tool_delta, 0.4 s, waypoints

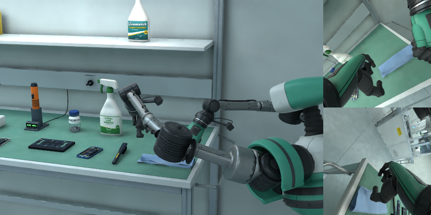R 86 620 1474, -34 91 23, -44 6 -90, 20, tips 17 22 106, 17 71 107, 7 43 74, -10 40 66, -22 39 60. L -68 543 1510, -1 100 0, -31 -1 -95, 29, tips 16 -17 107, 16 -78 108, 6 -44 75, -10 -40 66, -21 -39 59. Camera 1493, 0 27 96, 100 0 0

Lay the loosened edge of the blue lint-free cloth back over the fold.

R509496427499500500499t500500500i500500500m500500500r500500500l501500499 L500500499501500500501t499501500i500500500m500500499r500500499
